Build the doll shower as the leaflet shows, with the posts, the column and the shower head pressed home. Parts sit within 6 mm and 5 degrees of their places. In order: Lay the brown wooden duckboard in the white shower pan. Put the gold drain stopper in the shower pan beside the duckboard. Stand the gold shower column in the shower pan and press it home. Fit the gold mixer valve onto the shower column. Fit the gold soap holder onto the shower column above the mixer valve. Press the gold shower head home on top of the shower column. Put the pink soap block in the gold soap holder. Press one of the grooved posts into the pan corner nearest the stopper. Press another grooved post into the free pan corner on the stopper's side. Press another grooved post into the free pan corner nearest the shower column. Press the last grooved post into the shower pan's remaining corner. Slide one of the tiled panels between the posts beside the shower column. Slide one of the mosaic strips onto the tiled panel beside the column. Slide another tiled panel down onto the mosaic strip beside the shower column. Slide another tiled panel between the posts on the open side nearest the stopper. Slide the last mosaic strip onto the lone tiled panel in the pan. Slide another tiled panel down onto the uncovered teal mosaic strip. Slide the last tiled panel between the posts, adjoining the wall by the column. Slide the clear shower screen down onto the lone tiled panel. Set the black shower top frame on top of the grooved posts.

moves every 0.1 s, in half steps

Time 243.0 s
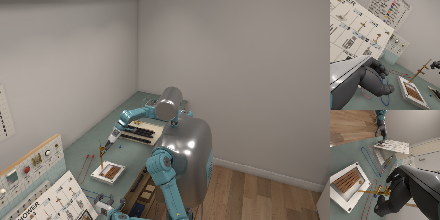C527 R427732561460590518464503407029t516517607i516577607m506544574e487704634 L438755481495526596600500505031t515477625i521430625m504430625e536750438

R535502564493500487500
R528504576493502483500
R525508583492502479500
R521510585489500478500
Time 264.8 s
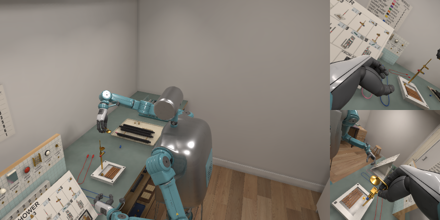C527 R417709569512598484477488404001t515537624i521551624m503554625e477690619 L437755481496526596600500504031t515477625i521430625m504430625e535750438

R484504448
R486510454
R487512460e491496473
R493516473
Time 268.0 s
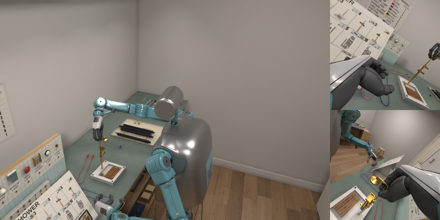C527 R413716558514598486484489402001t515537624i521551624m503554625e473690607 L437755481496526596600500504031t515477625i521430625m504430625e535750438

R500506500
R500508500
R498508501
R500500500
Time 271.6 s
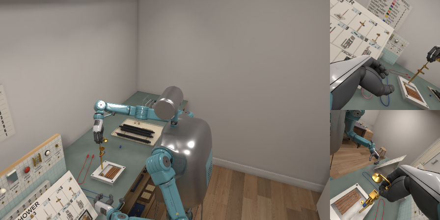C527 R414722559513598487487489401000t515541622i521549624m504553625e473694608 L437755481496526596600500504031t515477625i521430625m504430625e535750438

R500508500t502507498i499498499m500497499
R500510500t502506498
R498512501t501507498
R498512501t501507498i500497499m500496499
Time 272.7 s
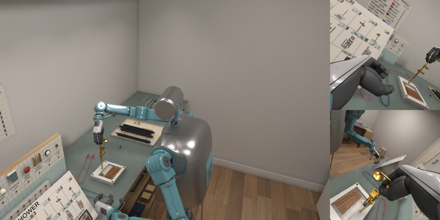C527 R414723558513598487487489401000t516543623i521550624m504551625e473695608 L437755481496526596600500504031t515477625i521430625m504430625e535750438

Rt500498500i500502500m500502500
R500504500t500498499i500502500m500503500
Rt500497500i500503500m500503500
Rt499488501i500511501m500512500
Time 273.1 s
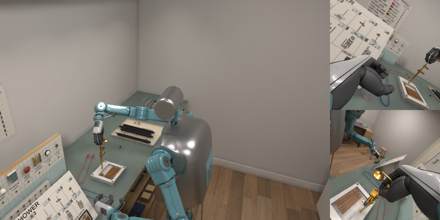C527 R414724559513598487487489401000t516540622i521553624m504555625e473695608 L437755481496526596600500504031t515477625i521430625m504430625e535750438

Rt499486501i500512501m500512500
Rt499489501i500511501
Rt500495501
Rt500499501m500501501
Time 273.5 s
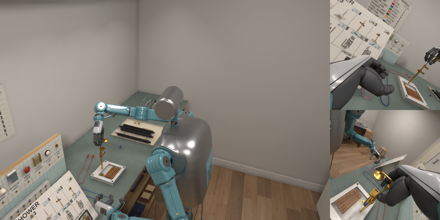C527 R414724559513598487487489401023t515527624i521565625m504566625e473695608 L437755481496526596600500504031t515477625i521430625m504430625e535750438

Ri500501500
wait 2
R500494500
R502486499
R502482499
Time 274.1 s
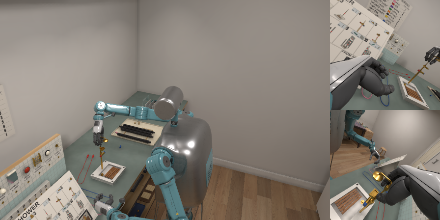C527 R414723558513598487487489401023t515528624i521566625m504566626e473694608 L437755481496526596600500504031t515477625i521430625m504430625e535750438

R502482499
R500484500
R500486500
R500490500
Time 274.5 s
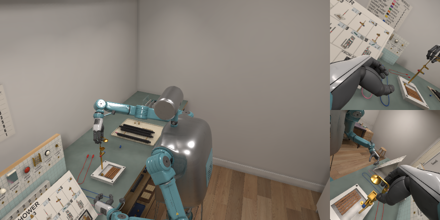C527 R414720558513598487487489401023t515528624i521566625m504566626e473693608 L437755481496526596600500504031t515477625i521430625m504430625e535750438

hold
hold
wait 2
R500498500t500502500m500499500
R498496501t500506499i500497499m500497499
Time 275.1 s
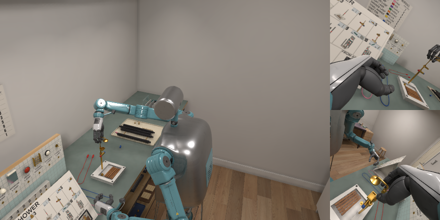C527 R414719558513598487487489401023t515528624i521566625m504566626e473692608 L437755481496526596600500504031t515477625i521430625m504430625e535750438

Rt500505500i500496500m500494500
Rt500504500
Rt500503500m500495500
Rt500503500i500496500m500494499
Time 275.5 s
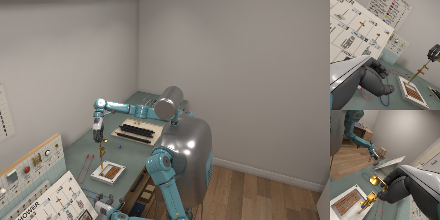C527 R414718558513598487487489401012t516534624i521562625m504560625e473692607 L437755481496526596600500504031t515477625i521430625m504430625e535750438

Rt500504500i500496500m500494500
Ri500496500
Ri500496500m501500500
Rt499499500i500496500
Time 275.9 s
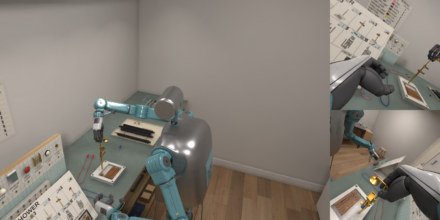C527 R414718558513598487487489401006t516536625i521557625m504557626e473692607 L437755481496526596600500504031t515477625i521430625m504430625e535750438

Ri500495500
Ri500495500
Ri500495500
Rt500505499i500499499m500499500
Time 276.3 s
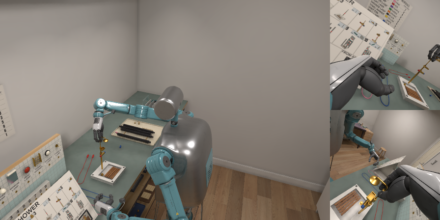C527 R414718558513598487487489401005t515534625i521552626m505557625e473692607 L437755481496526596600500504031t515477625i521430625m504430625e535750438

Rt500508498i500498498m500498499
Rt500505499i500501499
Ri500500499m500497499
Rt500503499i500499500
R500500500501504498500
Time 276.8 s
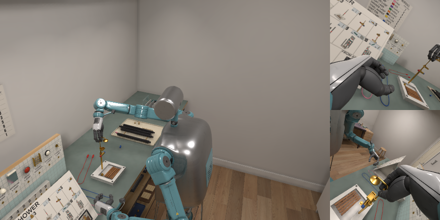C527 R414718558513598487487489401003t515537624i521552624m504557625e473692607 L437755481496526596600500504031t515477625i521430625m504430625e535750438

R498500501502506493500i500499500
R498500501502506491500
R498500501500506492500
R500500500501504496500
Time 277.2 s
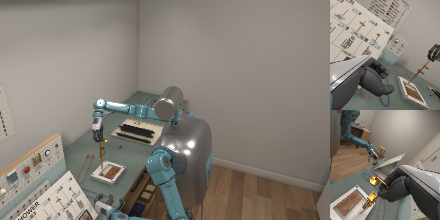C527 R414718559517598488482491402002t515537624i521552624m504557626e472691606 L437755481496526596600500504031t515477625i521430625m504430625e535750438

hold
Rt500504499m500496498
Rt500503499
hold
Rm500497499
R500498500
hold
R500498500
R500498500
R500496500t499505499
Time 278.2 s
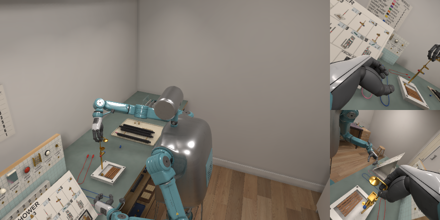C527 R414718559518598488482491402003t515536624i521552624m504557625e472691606 L437755481496526596600500504031t515477625i521430625m504430625e535750438

Rt499504499
R500496500t500505499m500496498
hold
Rt500506498i500499500m500495498
R500500500t500507498i500498500
hold
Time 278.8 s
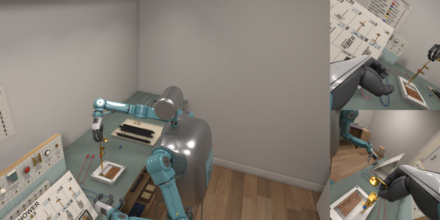C527 R414718559518598488482491402002t515537624i521551625m504557626e472691606 L437755481496526596600500504031t515477625i521430625m504430625e535750438

Rt500507498m501494497
Rt500507498
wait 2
Rt500504499m500497499
R500500500t500501500i500499500m500499500
Rt500499500i500501500m500501500
Rt500498500i500502500m500502500
Rt500498500i500503500m500503500
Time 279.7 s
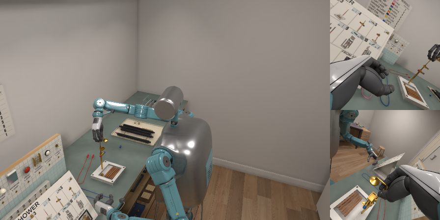C527 R414718559518598488482491402004t515535624i521552625m504558626e472691606 L437755481496526596600500504031t515477625i521430625m504430625e535750438

Rt500497500i500504500m500503500
Rt500493500i500512501m500507500
Rt500489500i500515501m500510500
Rt500491500i500513501
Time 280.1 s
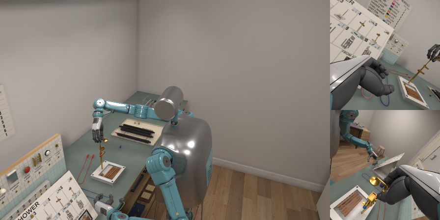C527 R414718559518598488482491402023t515528625i521564626m504567626e472691606 L437755481496526596600500504031t515477625i521430625m504430625e535750438

Rt500495500
Ri500503500
hold
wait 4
R500496500
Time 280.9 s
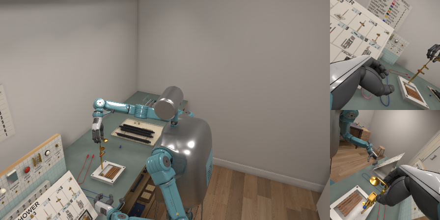C527 R414718559518598488482491402030t515524625i521569626m504570626e472691606 L437755481496526596600500504031t515477625i521430625m504430625e535750438

R500490500t500499500i500501500
R500480500
R500472500t500498500i500502500m500501500
R501466502
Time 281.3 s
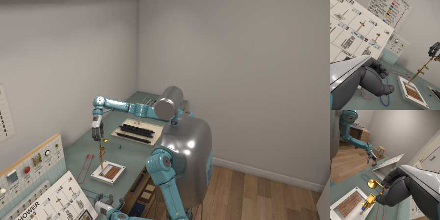C527 R414714559518598488481491402031t515524624i521570626m504570626e472688605 L437755481496526596600500504031t515477625i521430625m504430625e535750438

R502462506501502502500m500502500
R505464513503504505500
R511470526506508509500t500499500i500501500m500501499
R517480541509512512500
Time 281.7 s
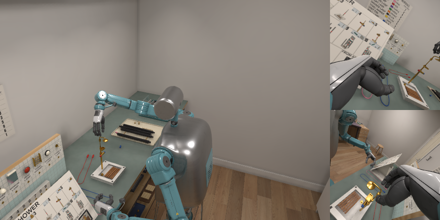C527 R415706563513599491478494403034t515522624i521571626m504571625e473685609 L437755481496526597600500504031t515477625i521430625m504430625e535750438

R522490554512516513500t500499500
R525500562512520513500m500501500
R523506564511524512500e544512581
R517516566508528508500
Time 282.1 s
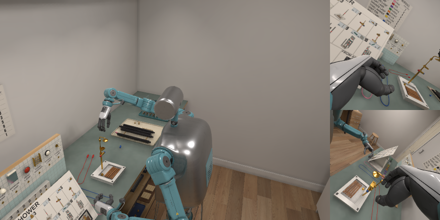C527 R419706576502600498462499407035t515522624i521572626m504572625e481688626 L437755481496526597600500504031t515477625i521430625m504430625e535750438

R512522567505530505500
R507530566503532503500
R505532565501534502500
R503534567500534500500
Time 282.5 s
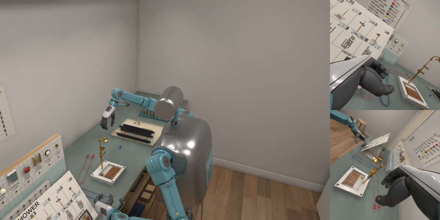C527 R421713590500600500441500419035t515522624i521572626m504572625e490693638 L437755481496526597600500504031t515477625i521430625m504430625e535750438

R503534567499534498500
R503534567500534500500
R505534567500534500500
R505534567500534500500e544510532
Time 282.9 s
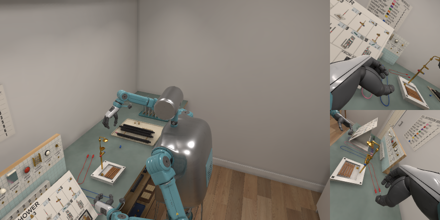C527 R422720605500600500423500437035t515522624i521572626m504572625e499697646 L437755481496526596600500504031t515477625i521430625m504430625e535750438

R505534565500534500500
R503530557500530500500
R502524547500524500500
R500516533500518500500
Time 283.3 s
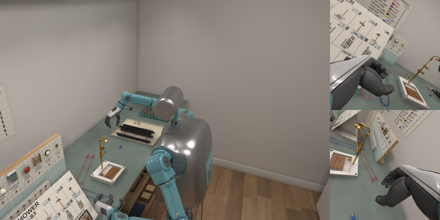C527 R422726616500600499411500454035t515522624i521572626m504572625e507699651 L437755481496526596600500504031t515477625i521430625m504430625e535750438

R501512520500512500500
R501506510
hold
hold
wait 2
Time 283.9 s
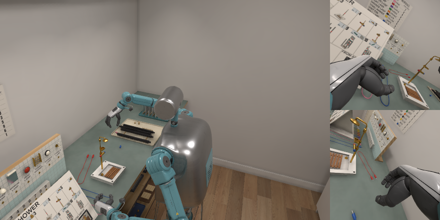C527 R422727618500600499410500457035t515522624i521572626m504572625e508700652 L437755481496526596600500504031t515477625i521430625m504430625e535750438

B502496500
B507486501
B513472501
B519460502
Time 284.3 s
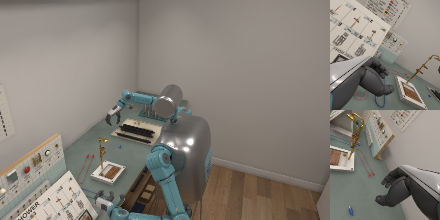C527 R421727627500600500410500457035t515522624i521572626m504572625e507700659 L436755490496526597600500504031t515477625i521430625m504430625e534750445

R500502506500500500500 B521455502
B520458502
B516466502
B510479501
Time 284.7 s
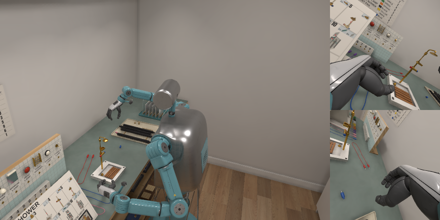C527 R418727646500600500410500456035t515522624i521572626m504572625e504700679 L434755509495526596600500505031t515477625i521430625m504430625e533750465

hold
hold
B500500500
Rt500498500i499503500m500498499
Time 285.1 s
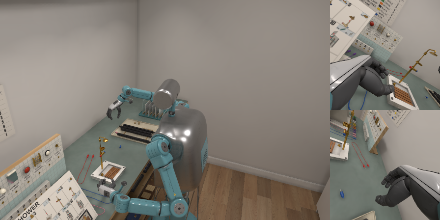C527 R418727646500600500410500456035t515522624i521572626m504572625e504700681 L434755510495526596600500505031t515477625i521430625m504430625e533750467

Rt500489502i498513502m500487492
Rt500478501i496524501m501478476
Rt500472499i495526499m502474460
Rt501475497i496521496m501484460
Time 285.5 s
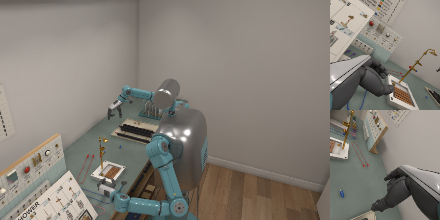C527 R418727647500600500410500456058t515499625i517597626m505546594e504700681 L434755510495526596600500505031t515477625i521430625m504430625e533750467

Rm501494473
Rt500493498m501499489
Rm500500496
Rt500501500i500499500
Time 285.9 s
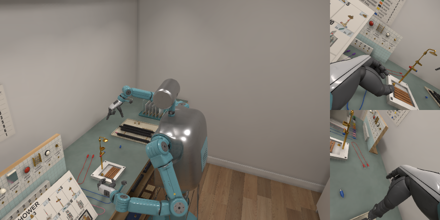C527 R418727647500600500410500456071t515488623i516605624m506544575e504700681 L434755510495526596600500505031t515477625i521430625m504430625e532750468

R499506504500498502500
R501512510502494501500t500505501
R499524519505488505500t500506501i500495501
R497538530508484506500t500507502i500492502m500500499
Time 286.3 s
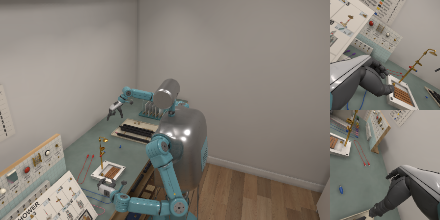C527 R418730649498600502412499452066t515492624i516603624m506544575e505701681 L434755510495526596600500505031t515477625i521430625m504430625e532750468

R498550540511478510500t500503500i500495501
R497558546513474511500t500506500i500493500
R498562548513472511500t500509499i500490495
R498564548513470511500t500511494i500488492
